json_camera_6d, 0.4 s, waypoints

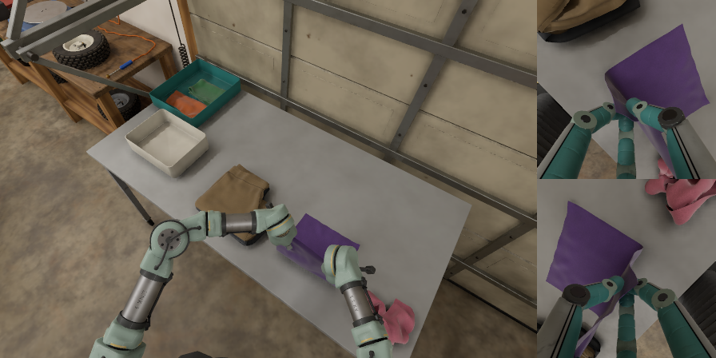R 217 301 975, 14 39 91, -57 78 -25, 0, tips 0 -12 148, 4 2 149, -5 3 149. L 56 205 1043, 14 39 91, 57 -78 25, 1, tips 0 8 148, 1 -6 146, -9 -5 148. Base. Camera 1959, 0 -56 -83
{"right": {"position": [0.217, 0.301, 0.975], "rotation": [0.811, 0.482, -0.333, -0.569, 0.783, -0.251], "gripper": 0.000, "thumb": [0.000, -0.012, 0.148], "index": [0.004, 0.002, 0.149], "middle": [-0.005, 0.003, 0.149]}, "left": {"position": [0.056, 0.205, 1.043], "rotation": [-0.810, -0.484, 0.332, 0.571, -0.782, 0.250], "gripper": 0.001, "thumb": [0.000, 0.008, 0.148], "index": [0.001, -0.006, 0.146], "middle": [-0.009, -0.005, 0.148]}, "base": [0.000, 0.000, 0.000]}

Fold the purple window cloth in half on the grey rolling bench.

{"right": {"position": [0.223, 0.289, 0.974], "rotation": [0.810, 0.481, -0.335, -0.571, 0.774, -0.271], "gripper": 0.002, "thumb": [0.000, 0.000, 0.142], "index": [-0.012, -0.007, 0.139], "middle": [0.011, -0.006, 0.138]}, "left": {"position": [0.062, 0.193, 1.042], "rotation": [-0.809, -0.486, 0.330, 0.574, -0.774, 0.268], "gripper": 0.000, "thumb": [0.000, -0.005, 0.141], "index": [-0.007, 0.004, 0.139], "middle": [0.006, 0.004, 0.139]}, "base": [0.000, 0.000, 0.000]}
